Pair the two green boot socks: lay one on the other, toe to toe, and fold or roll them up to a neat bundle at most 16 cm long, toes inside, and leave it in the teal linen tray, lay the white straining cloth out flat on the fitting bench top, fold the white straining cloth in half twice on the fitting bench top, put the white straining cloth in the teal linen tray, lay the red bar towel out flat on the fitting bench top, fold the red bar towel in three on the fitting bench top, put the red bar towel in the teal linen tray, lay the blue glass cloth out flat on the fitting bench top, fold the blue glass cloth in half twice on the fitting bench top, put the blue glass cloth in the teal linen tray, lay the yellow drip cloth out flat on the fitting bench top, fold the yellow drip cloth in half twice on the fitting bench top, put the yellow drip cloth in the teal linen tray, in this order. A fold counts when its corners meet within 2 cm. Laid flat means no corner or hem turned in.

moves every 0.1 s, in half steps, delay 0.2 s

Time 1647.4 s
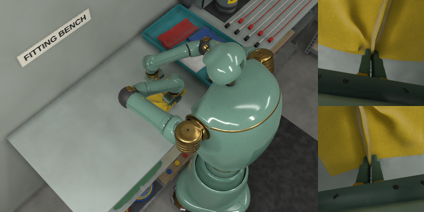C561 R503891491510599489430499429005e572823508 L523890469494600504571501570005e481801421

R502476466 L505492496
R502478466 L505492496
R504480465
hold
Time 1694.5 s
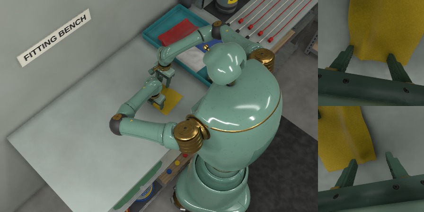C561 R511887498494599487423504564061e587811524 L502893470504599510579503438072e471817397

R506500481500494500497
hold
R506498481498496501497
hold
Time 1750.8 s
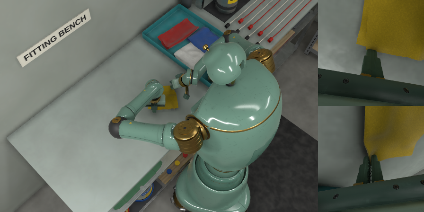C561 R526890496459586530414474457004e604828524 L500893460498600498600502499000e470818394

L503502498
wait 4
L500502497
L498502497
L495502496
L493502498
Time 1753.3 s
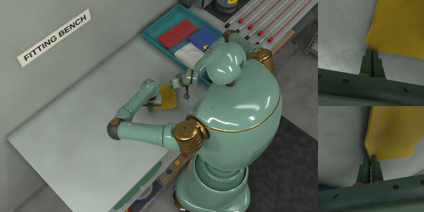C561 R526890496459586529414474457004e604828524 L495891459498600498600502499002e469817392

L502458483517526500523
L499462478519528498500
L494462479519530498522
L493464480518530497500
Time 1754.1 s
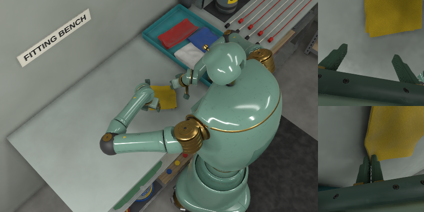C561 R526890496459586529414474457004e604828524 L493873454506598520594502465099e464811371

L496486491508514497500
hold
L503500498500502500500
hold
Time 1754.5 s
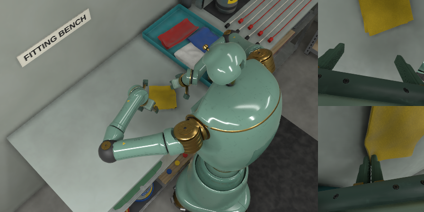C561 R526890496459586529414474457004e604828524 L490868452513596527587502451108e464809363

hold
R500494490504498499500 L497500492503502500500
R496486485507496500500 L490498487506504498500
R494476482510494500500 L484498485511506494500
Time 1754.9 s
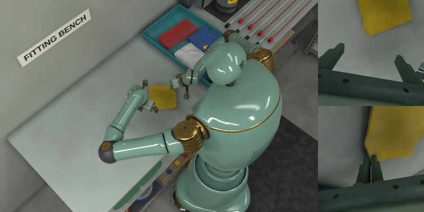C561 R526890496459586529414474457004e604828524 L490868452513595527587502450108e464809363

R490470480511492502500 L481498482514508492500
R489462478514492502500 L480496480516510491500
R486458475516490501500 L481498482517510490500
R485458474514492499500 L484500485516508488500
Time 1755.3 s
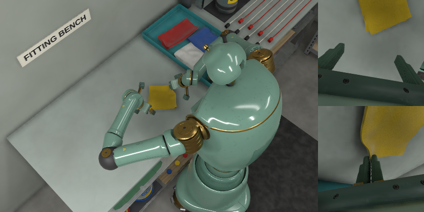C561 R523885493457584533416476451004e600827524 L487867449519593533584502446108e465809354

R482460473512492499500 L486498485514508489500
R482462473512494499500e457474490 L489498488513508490500
R484462472512494499500 L490498490514506492500
R485460474512494499500 L491498492516506491500
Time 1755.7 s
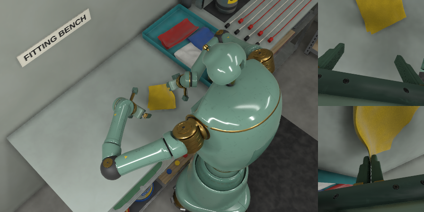C561 R519876489454580538420480443004e592824522 L483866446529586542581502441108e468809345

R485458474510494497500 L492500493514506489500
R486456475510496497500 L492498493513506490500
R486456475509498496500e464466489 L495498494511506492500
R487456472509498496500 L495498494511508492500
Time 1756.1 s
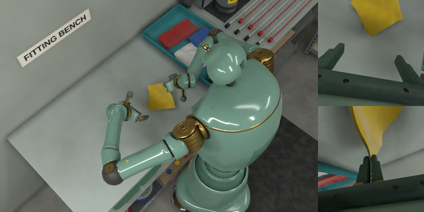C561 R514867485452577542423486438004e583819519 L480865445537579549578502437108e470809341

R487456470508498497500 L496498495511508492500
R491456472506500498500 L498498497510506490500
R495452476506502498500 L499498498511506492500
R498450481 L502498499511504492500
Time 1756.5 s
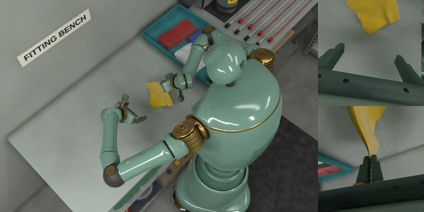C561 R510858481452575546425492434004e573810515 L479864445545572553574502433108e471811339

R502448486502504499500 L503498500511502492500
R504446489 L505500504510502490500
R506446491498504501500 L509500506508500491500
R507450490498504501500 L511500504510500493500
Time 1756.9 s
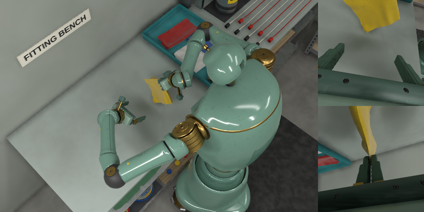C561 R508847479453574549426498433004e568799512 L478863445552564556572503431108e471812339

R507454490500504500500 L512498503510500493500
R507462490 L512498503505498494500
R507470490498502501500 L510500503505498496500
R507482490
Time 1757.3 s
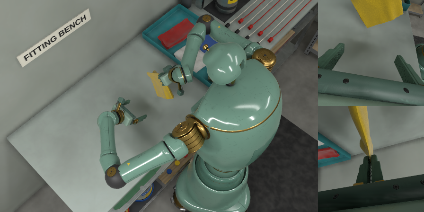C561 R509837479455574550426500433004e567788512 L480863447557557560571503430108e472815339

L503502498
L503502498500500500500
hold
hold
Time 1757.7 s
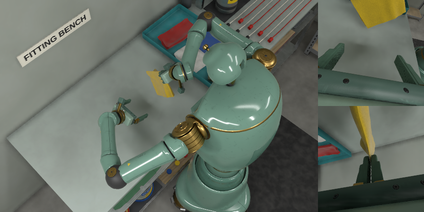C561 R509834480455574551426501433004e568784512 L481862448557554561572503431108e472816339

hold
R504496489
R503496490
hold
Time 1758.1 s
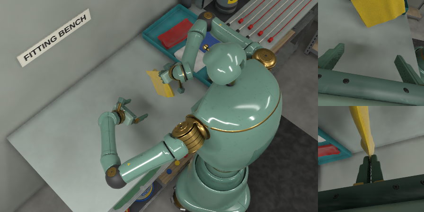C561 R509834480455574551426501433004e568784512 L481862448557554561572503430108e472816340

hold
hold
hold
hold
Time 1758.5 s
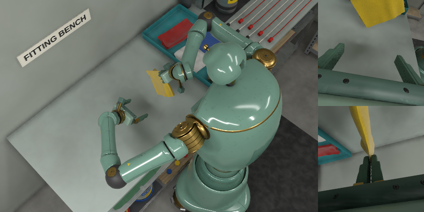C561 R509834480455574551426501433004e568784512 L481862448557554561572503430108e472816340

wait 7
R505496486497506502500 L504500495
R506496488497512502500 L504500495500500500495
R508496487500516503500 L505498494
R510496487498520501500 L506496495498500501494
R512494489498524501500 L508492494
R513496490498528501500e493524498 L508492494501498502496
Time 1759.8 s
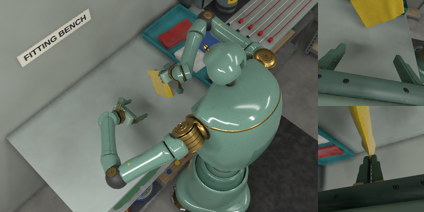C561 R510834480458573554422501438004e567781510 L481862447558554561572502430103e472815339

R514498492498528501500 L509492496501498502500
R514500492498528501500 L511494494500500500496
R515500494498528501500 L512494496
R515500494498528501500 L512492496500500500496
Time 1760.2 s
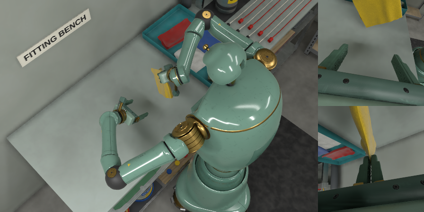C561 R512834481470573561411501455004e564773504 L483860447557555561572503431094e472814338

R515498494498526501500 L512492496
R515500494497528500500 L512492496500498503495
R515500494497528500500e492534506 L513494498
R515500494500528500500 L513494498500500500497
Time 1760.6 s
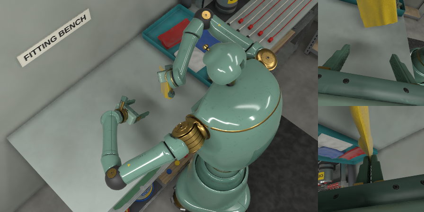C561 R515835481483573566403500475004e562767499 L485858447557555561572502430086e472813338

R517500492500528500500 L515494496
R517498492498528501500 L515492496498500501496
R518498491498528501500 L513492498
R521500494498528501500 L513492500500500503496
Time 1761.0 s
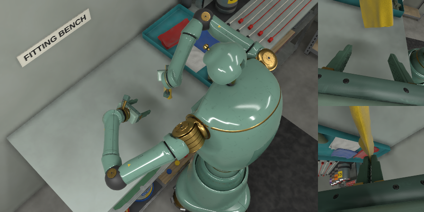C561 R519835482499573568400501497004e561763494 L487856447557555561572502430078e472812337

R521502494498528501500 L513492500
R521502494498528501500e492538516 L516490501498498501496
R521502494500528500500 L517488502e483516548
R522504496500528500500 L517490502498500501496
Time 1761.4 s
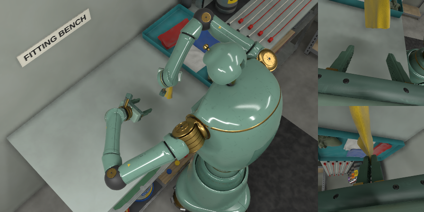C561 R523836482513573567402501519004e561760491 L490854447556557560571503430070e472811337

R521502494498528501500 L520490503
R521504494498528501500 L522492503501500502496
R518502494498528501500 L522494506500500503500
R517502492498528501500 L523496508498500501497
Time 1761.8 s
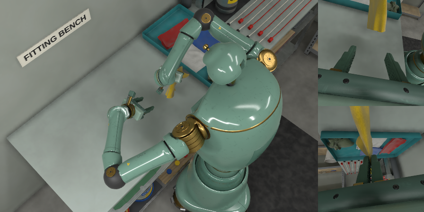C561 R527836482527573563408501539004e561758489 L493851448556558559572502430062e471810338

R517502492500528500500 L526498508
R514502492500524500500 L529500508498500501497
R510502493498518501500 L534502515
R508502494498514501500 L537504520
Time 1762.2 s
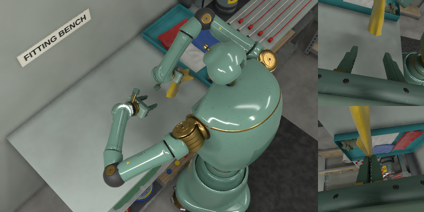C561 R531837482540573555418501558004e561757488 L498850450556558559572502430055e471810340

R506502495500510500500 L539508526
R506502495500508500500 L538508527
R504502495498506501500 L531506522
R504502495498504501500 L524506515501498502503
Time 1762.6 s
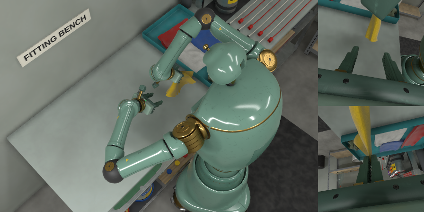C561 R532837481546573550425501567004e561756488 L505850455556559559571502430052e469813345

L515506506
L506504498498500501495
L502502496498500501500
R501500494
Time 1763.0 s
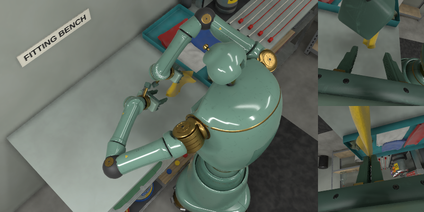C561 R533838481547573549428501569004e561756488 L509851459555558559572503430055e468815349

hold
hold
hold
hold
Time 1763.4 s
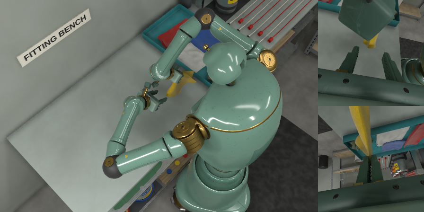C561 R533837481547573549428501569004e561756488 L509851459556559559572502430050e468815350

R502500493
R501500492
hold
hold
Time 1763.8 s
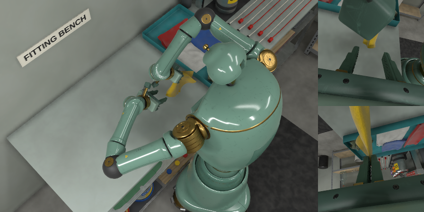C561 R533837481547573549428501569004e561756488 L509851459556559559572502430050e468815349

L504504499
R502500496
hold
hold
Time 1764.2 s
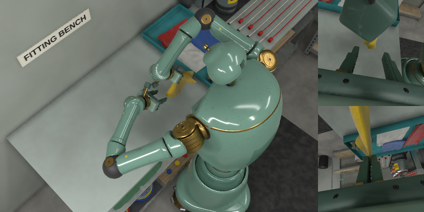C561 R533837481547573549428501569004e561756488 L509851459556559559572502430050e468815350

hold
hold
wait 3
L512510506500500500505
L520518513
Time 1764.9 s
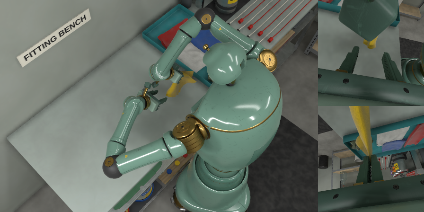C561 R533837481547573549428501569004e561756488 L509851459556559559572502430050e468815350

L525522516500498503500
L525522516500498503500
L525522516
L522520513
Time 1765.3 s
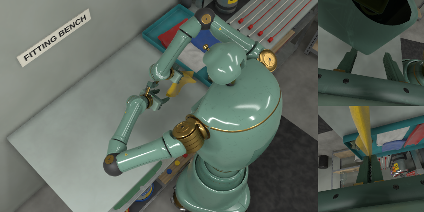C561 R533837481547573549428501569004e561756488 L513854462555559559572503430055e468818353

L521518512
L518516511
L516516511
L514516509
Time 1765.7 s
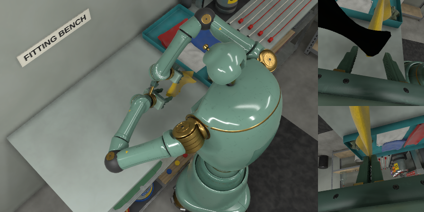C561 R533837481547573549428501569004e561756488 L516858465555558559572503430055e469821357

L516516508
L516516508
L517514510
L516514508
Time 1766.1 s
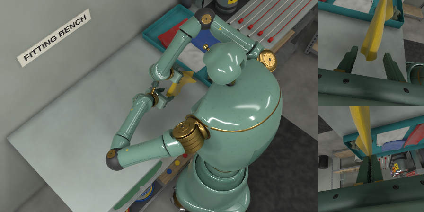C561 R533837481547573549428501569004e561756488 L519860468555558559572503430055e469823361

L512510503
hold
hold
L505504496498500501496
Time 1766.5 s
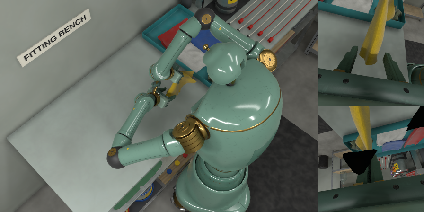C561 R533837481547573549428501569004e561756488 L520862470555558559572503430055e470825363

hold
hold
hold
L506502498500500503496
hold
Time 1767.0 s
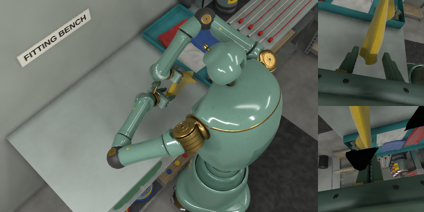C561 R533837481547573549428501569004e561756488 L520862470556559559572502430051e470825363

hold
hold
L506504498500500500496
hold
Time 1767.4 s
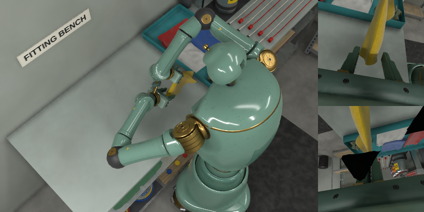C561 R533837481547573549428501569004e561756488 L520862470555559559572503430047e470825363

L505504496498500501496
hold
L506504498500500503496
hold
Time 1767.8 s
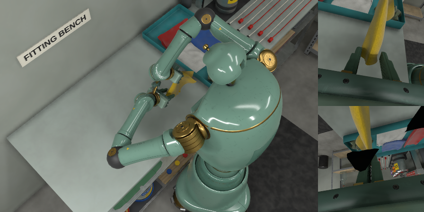C561 R533837481547573549428501569004e561756488 L520862470556558559572502430039e470825363

L508504497498500501496
hold
L505502496498498501496
hold
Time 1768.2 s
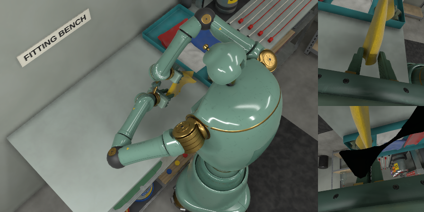C561 R533837481547573549428501569004e561756488 L521862470556559559571502430031e470825364

hold
L506504498
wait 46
L506504498501500502495
hold
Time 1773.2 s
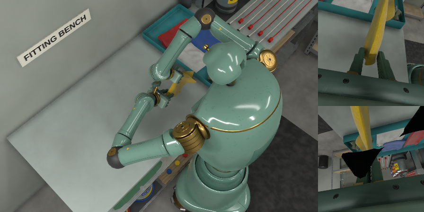C561 R533837481547573549428501569004e561756488 L520862470555559559572502431027e470825363

L505504496498500501500
hold
L506502498498500501496
hold
